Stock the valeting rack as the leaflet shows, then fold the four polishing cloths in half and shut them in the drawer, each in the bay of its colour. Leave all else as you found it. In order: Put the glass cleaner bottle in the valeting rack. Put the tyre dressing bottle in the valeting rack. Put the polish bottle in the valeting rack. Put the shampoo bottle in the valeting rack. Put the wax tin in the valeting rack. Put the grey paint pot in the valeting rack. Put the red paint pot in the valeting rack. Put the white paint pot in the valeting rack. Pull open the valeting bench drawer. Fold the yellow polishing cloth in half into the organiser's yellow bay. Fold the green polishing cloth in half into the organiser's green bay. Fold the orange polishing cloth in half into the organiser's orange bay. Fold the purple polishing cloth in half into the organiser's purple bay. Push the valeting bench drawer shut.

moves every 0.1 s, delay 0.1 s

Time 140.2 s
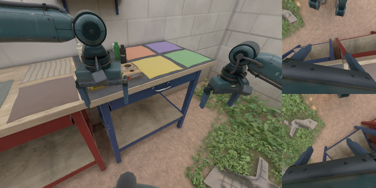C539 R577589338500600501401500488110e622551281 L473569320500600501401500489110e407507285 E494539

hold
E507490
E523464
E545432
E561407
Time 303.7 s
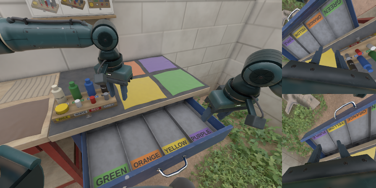C539 R562584317497598522401501483050e619554262 L479575335504600509407500536041e406518309 E517539

R488503513502498501500 L504502519503493500500
R482504518503496501500 L507502527505489500500
R478503521504495501497 L509502532506487500500
R476503522505494501500 L508502535507486500500
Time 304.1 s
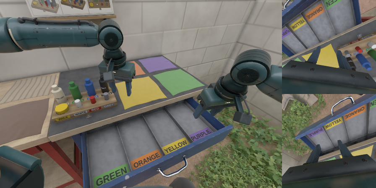C539 R556585323495597525402500479056e616555265 L481575344502599515403498525053e409518311 E517539

R476504522505495501500 L507502535507486500500e518496508
R475504523505495502500 L507502534507486500500e519496508
R475504525505495502500 L507502533507487500500e519498508
R477504525505494501500 L507503533507487500500e520500508
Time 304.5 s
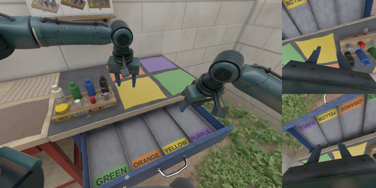C539 R545586333491595531404500472053e609557273 L484576359498597524400497504053e417517315 E517539

R478504524505494501500 L508503533507486500500e522500508
R477502523505495501500 L508503532507486500500
R475501522504495501500 L508502531507487500500
R475501521504495502500 L507502532507487500500
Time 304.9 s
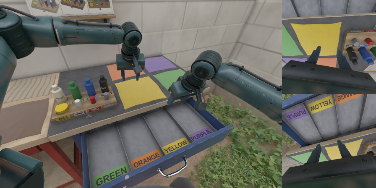C539 R535588343487592536407501464053e600557279 L487577373491594532402497483053e426517319 E517539

R476503521505495502500 L507502532507486500500
R479508523505497502500 L506503533507487500500
R481512524505499502500 L503507533506488500500e527506506
R481515523504500502500 L501515531506493501500
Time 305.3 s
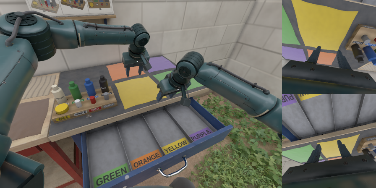C539 R525590353482589541409501459053e592559284 L490579387484591538407499464053e437519322 E517539

R481516521504500501500 L501522529506498502500
R481516521504500501500 L499527528505500502500
R481515521505500502500 L497528529505500502500
R481516522505500502500 L497528527505500502500
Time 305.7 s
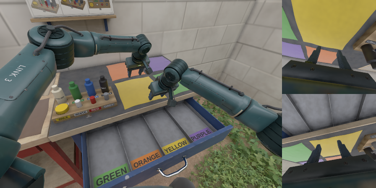C539 R516598363480586547409501459053e581562287 L489590401479587545409500459053e448528325 E517539

R482516522504500502500 L497529526505501502500
R482515523504500502500e477502505 L498530526505501502500
R483514522504500502500e477501505 L499530525505501502500
R486511517503500501500 L499525520505501501500
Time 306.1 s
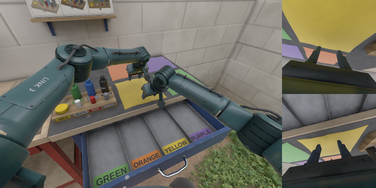C539 R509604372478583551409501459053e573564289 L488601411477584550409500459053e455537326 E517539

R490508511503500501500 L498517514503500501500
R495504506 L499508508502500501500
R499502502
hold
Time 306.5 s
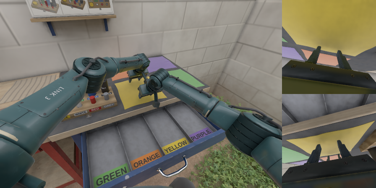C539 R505607376477581554409501459053e567564290 L488607416476581553409500459053e462545325 E517539

hold
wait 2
R500500499
hold
hold
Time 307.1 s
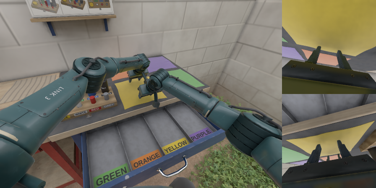C539 R505606376477581554409501459053e567564290 L488607416476581554409500459053e462545325 E517539

hold
R500503500 L499503500
R500506499 L499506501
R499508499 L500508500
R499507499 L501508499
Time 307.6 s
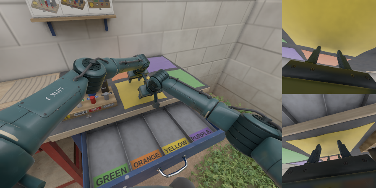C539 R505608376477581554409501459053e567565289 L488608416476581554409500459053e463546325 E517539

R499507500 L500507500
R500506500 L500506501
R500504500
L500505500
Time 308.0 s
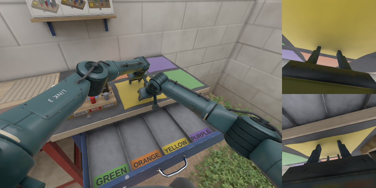C539 R505611376477581554409501459053e566566289 L488610416476581554409500459053e464548325 E517539

hold
hold
R500503501
R501504501
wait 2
R501504501499501500497 L500505501499500500497
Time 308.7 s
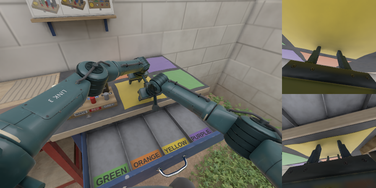C539 R505611376477581554409501459053e566567289 L488610416476581554409500459053e464548325 E517539

hold
hold
R500504500499500500497 L499505500499500500497
hold
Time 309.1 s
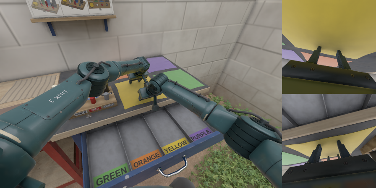C539 R505611376477581554409501459049e566567289 L488610416476581554408500460048e464548325 E517539

R500504500499500500497 L499505500500500500497
hold
R499504500499500500497 L499505500499500500497
hold
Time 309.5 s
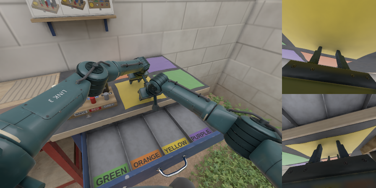C539 R505611376477581554409501459044e566567289 L488610416477581554408500460044e464548325 E517539

R500504500499500500497 L499505500499500500497
hold
R500504500499500500497 L499505500499499500497
hold
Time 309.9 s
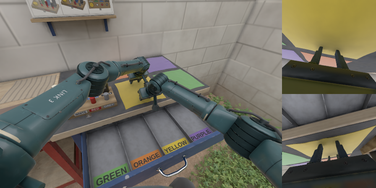C539 R505611376477581554409501459040e566567289 L488610416477581554408500460039e464548325 E517539

R500504500499500500497 L499505499500500500497
hold
R499504500499500500497 L499505500499500500497
hold
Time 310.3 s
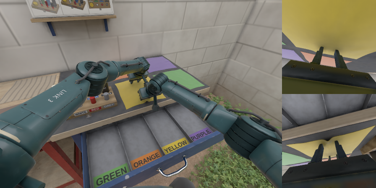C539 R505611376477581554409501459035e566567289 L488610416476581554409500460035e463548325 E517539

R500504500500500500497 L500505500499500500497
hold
R500504500499500500497 L500505500499500500497
hold
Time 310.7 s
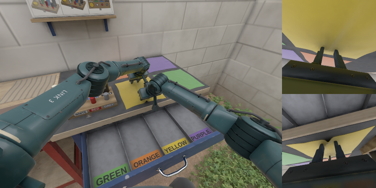C539 R505611376477581554409501459031e566567289 L488610416476581554409500460030e464549325 E517539

R500504500499500499497 L500505499499500500497
hold
R500504500499500500497 L499505500499500500497
hold
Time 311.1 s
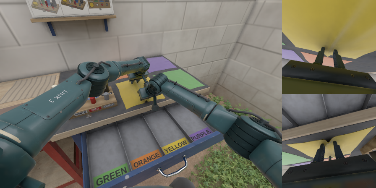C539 R505611376477581554409501459026e566567289 L488610416476581554409500460026e464548324 E517539

R501504501499500500497 L499505499500500500497
hold
R500504500499500500497 L500505500499500500497
hold
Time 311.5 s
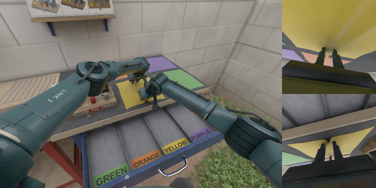C539 R505611376477581554409501459022e566567289 L488610416476581554408500460021e463548325 E517539

R500504500500500500497 L500505500499500499497
hold
R499504500499500500497 L499505499499500500497
hold
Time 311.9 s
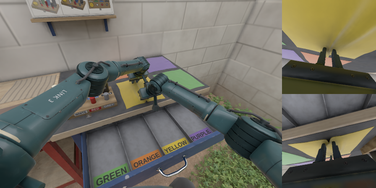C539 R506611376477581554409501460018e567567289 L488610416477581554408500460017e464548325 E517539

R498504500499499500497 L500505500499500500497
hold
R498504499499500500497 L499505500499499500497
hold
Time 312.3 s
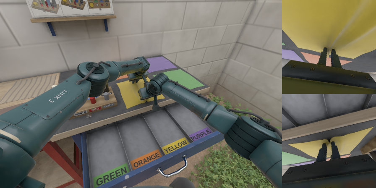C539 R506611376477581554409501459014e566567289 L488610416476581554408500460012e464549325 E517539

R498504499499500500497 L499505500500500500497
hold
L499505500499500500497
hold
